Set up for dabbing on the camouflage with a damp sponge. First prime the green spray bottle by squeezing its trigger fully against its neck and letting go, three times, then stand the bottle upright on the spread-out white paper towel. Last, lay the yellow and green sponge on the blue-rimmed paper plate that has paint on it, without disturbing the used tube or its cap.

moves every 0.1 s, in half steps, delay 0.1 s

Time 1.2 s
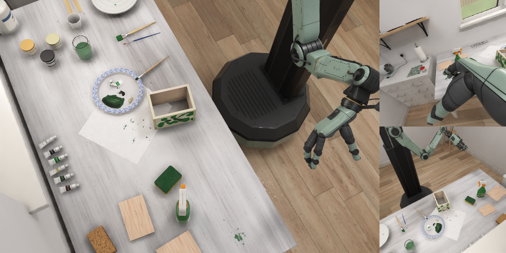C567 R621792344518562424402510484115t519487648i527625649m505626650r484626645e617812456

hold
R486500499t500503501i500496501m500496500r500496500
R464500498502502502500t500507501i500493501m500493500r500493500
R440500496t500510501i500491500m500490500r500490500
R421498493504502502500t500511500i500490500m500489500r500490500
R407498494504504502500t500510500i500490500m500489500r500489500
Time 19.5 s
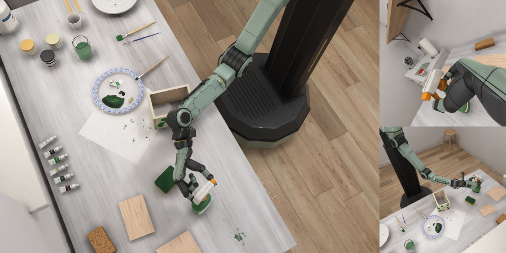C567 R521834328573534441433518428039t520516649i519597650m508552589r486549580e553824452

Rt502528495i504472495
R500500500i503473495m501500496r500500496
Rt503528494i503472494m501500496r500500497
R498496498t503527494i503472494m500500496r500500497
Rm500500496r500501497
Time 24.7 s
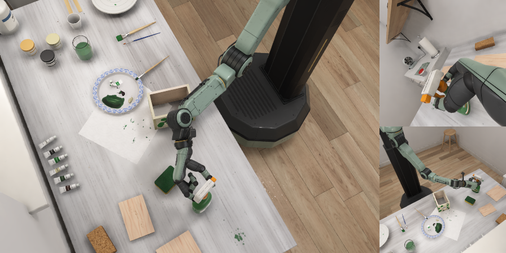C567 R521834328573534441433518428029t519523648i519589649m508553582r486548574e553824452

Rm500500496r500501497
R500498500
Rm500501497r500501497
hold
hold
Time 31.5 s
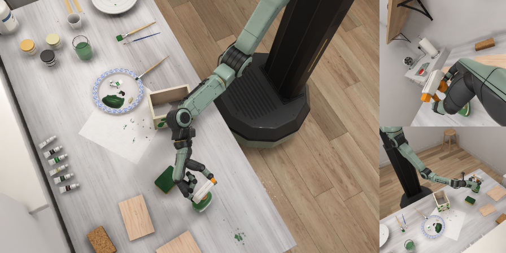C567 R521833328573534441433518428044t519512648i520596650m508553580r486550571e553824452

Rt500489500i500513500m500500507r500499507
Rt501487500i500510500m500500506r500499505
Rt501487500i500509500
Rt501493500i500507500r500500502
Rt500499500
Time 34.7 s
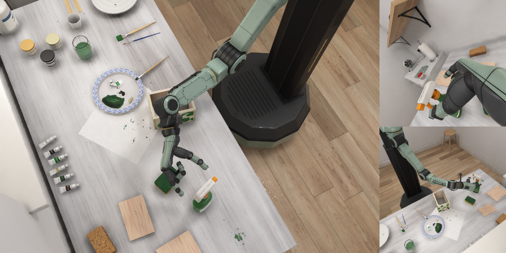C567 R511826336573534441433518428068t520497649i520616650m508553589r486549580e547822454

Rt500492499i507508499m497546554r498526557
Rt500493499m498569544r497569557
Ri503503499m499559521r499568534
Rm500530504r500550507
Rm500510499r500521498
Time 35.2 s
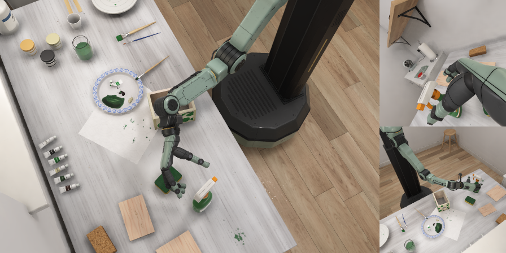C567 R511826336573534441433518428115t520487647i527625649m505620650r484613647e547822454

hold
hold
R502512498502500506500t500508501i500493501m500497500r500496500
R506526496505500514500m500495500
R510540493509498521500i500494501m500494500r500495500
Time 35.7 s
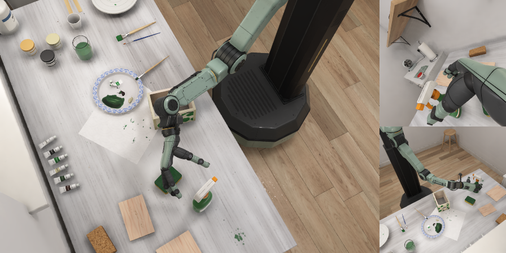C567 R511828336572537441433517428112t520491648i527621650m505624650r484624646e548823454

R510548491512498525500i500499500m500499500r500496500
R512554491512500529500m500497500
R513558491514500531500
R515560489514498531500
R513556489514498531500
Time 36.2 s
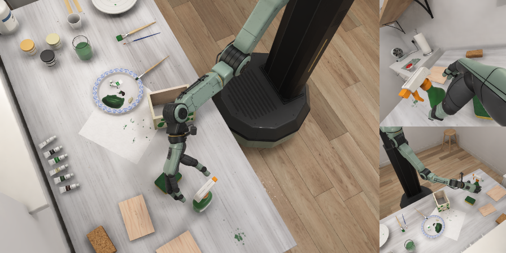C567 R513842334561559447430509429105t520495648i527618650m505619650r484619645e552825453

R513548489514498527500
R513538489509500523500
R521536483505500516500
R527536476502500506500
R525530476
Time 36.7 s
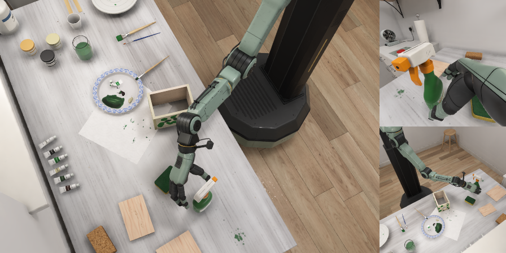C567 R517855331546576455430500428104t520495648i527618650m505618650r484619646e558826451

R519520483
R512508491
hold
hold
hold
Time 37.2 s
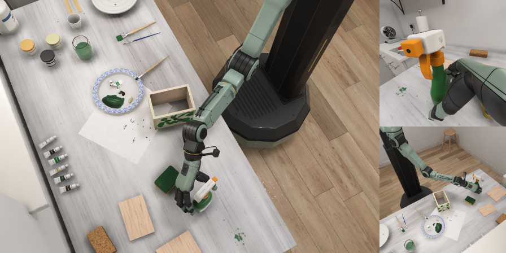C567 R521860327546576455430500428104t520495648i527618650m505618650r484619646e560826449

Rt500503500i500498500m500498500r500499500
Rt500507500i500495500m500495500r500495500
Ri500495500m500495500
Rt500506500i500495500m500495500r500495500
Rt500506500i500495500m500495500r500495500
Rt500506500i500495500m500495500r500495500
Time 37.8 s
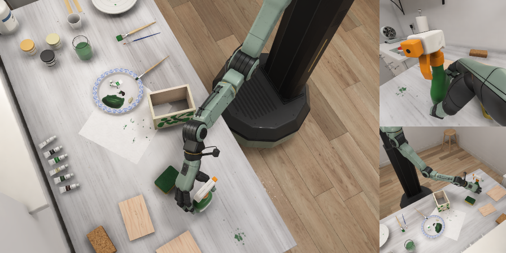C567 R521860327546576455430500428088t520503648i527611650m505611650r484612645e560826449

Rt500506500i500495500m500495500r500495500
Rt500506500i500495500m500495500r500495500
Rt500505500i500495500m500495500r500495500
Rt500505500i500495500m500495500r500495500
Ri500497500m500499500r500494500
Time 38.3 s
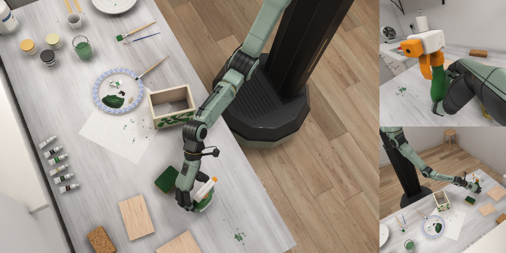C567 R521860327546576455430500428076t520510648i527605650m505605650r484604645e560826449

Rt500515500i500492501m500496500
Rt501525498i500486500m500494499
Rt501528497i500485499m500492499
Rt501528497i500483499m500491499
Rr500499500
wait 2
R498480500
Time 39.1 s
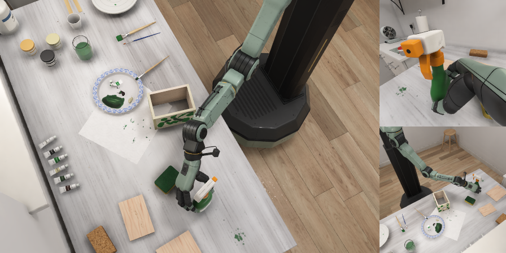C567 R521860327546576455430500428073t520512649i527604650m505605650r484599645e560826449

R494458504
R477440519498506500500
R458434539500510500500t504527496m501490499
R443446555500514500500
R434460562498516500500
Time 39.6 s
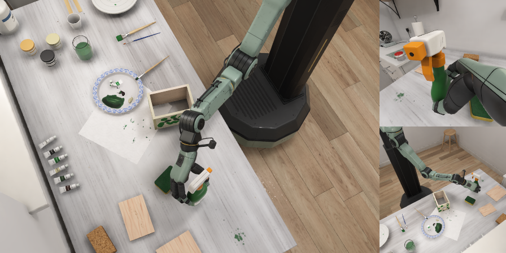C567 R514848333543577453426500432073t518512649i527604650m505605650r484599645e558827451

R430478566500514500500
R428484566500514500500
R428488568500518498500
R428492568500522500500t505527497i499483499
R428498568500522500500
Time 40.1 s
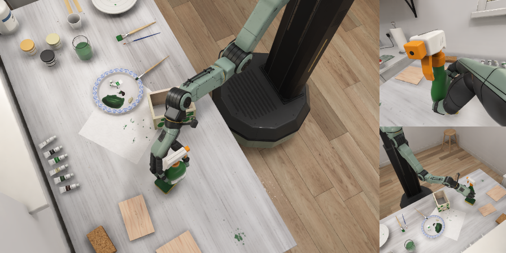C567 R494844351535576446416500446073t518512649i527604650m505605650r484599645e554831460

R430502568500520500500
R430504568500518500500
R428502568500518500500
R428502566500520500500
R430504566502520502500
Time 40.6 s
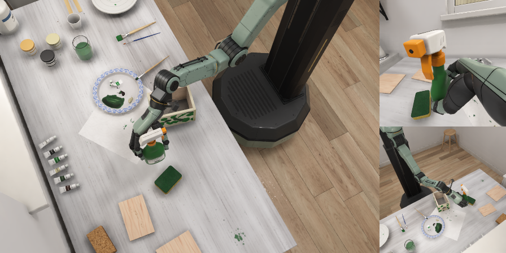C567 R474845370524576440407500463073t520512649i527604650m505605650r484599645e551833469

R430504568502518502500
R430502568500520500500
R432504566500522500500
R438506562500522500500
R447512551500516500500
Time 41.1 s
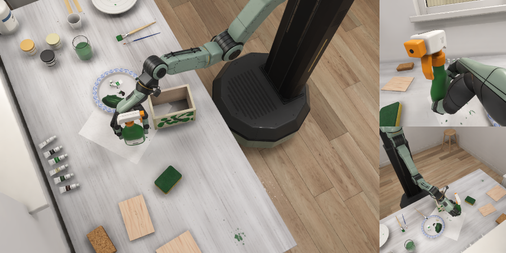C567 R452847390511576436401500484073t520512649i527604650m505605650r484599645e546834477

R456520541500510502500
R472528528500506502500
R487530515
R496518506
hold
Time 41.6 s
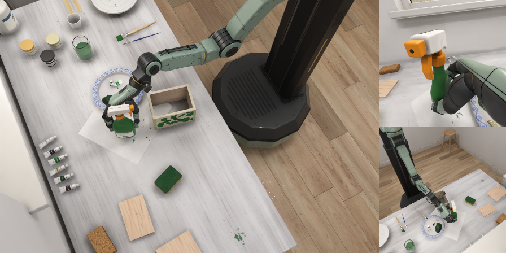C567 R445855396508576436401500488073t520512649i527604650m505605650r484599645e545834479

hold
hold
hold
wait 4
R502508502
R502520502
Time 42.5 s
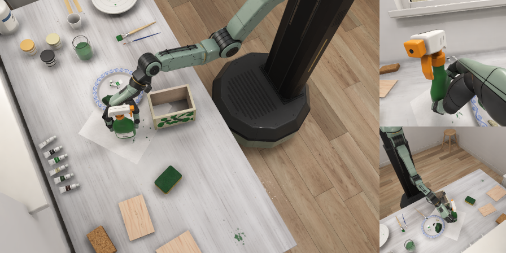C567 R445855396507576436401500489073t520512649i527604650m505605650r484599645e545834479

R502522502
R500514502t502527496
R500506502
R500498502
hold
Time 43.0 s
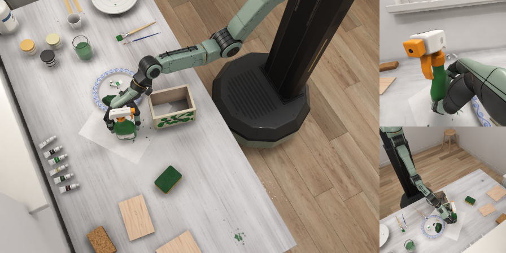C567 R445860397507576436401500488073t520512649i527604650m505605650r484599645e546835480

hold
R500500500t501514499i500491500m500495500
Rt500500501i500500501m500499500
Rt500499500i500501500m500501500r500501500
Rm500501500
Ri500501500m500501500r500502500
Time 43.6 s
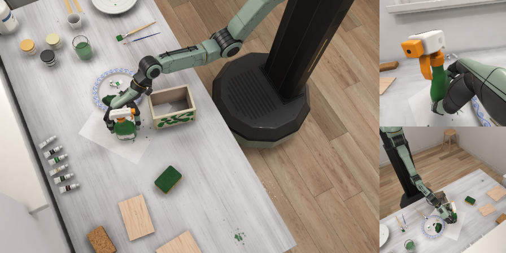C567 R445860397507576436401500489077t520510649i527606650m505606650r484599645e546835480

Rt500500499i500501500m500502500r500502500
Rt500496500i500505500m500505500r500506500
Rt499489500i500508500m500508500r500511500
Rt499487500i500510500m500510500r500513500
Rt500488500i500510500m500510500r500513500
